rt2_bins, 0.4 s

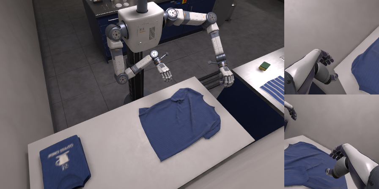R 353 81 248, 52 11 -85, 85 -7 52, 42, tips 15 19 125, 21 75 125, 4 75 125, -12 76 122, -27 78 109. L 607 434 247, 52 -20 -83, -77 30 -56, 41, tips 15 -19 124, 21 -75 125, 4 -75 125, -13 -76 122, -28 -78 109. Base. Camera 996 -490 1183, -52 27 -81, 46 89 0

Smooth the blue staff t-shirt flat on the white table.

0 139 94 123 126 141 123 145 128 128 128 128 128 128 128 128 128 128 128 128 128 128 128 105 90 124 134 140 127 145 128 128 128 128 128 128 128 128 128 128 128 128 128 128 128 128 128 128
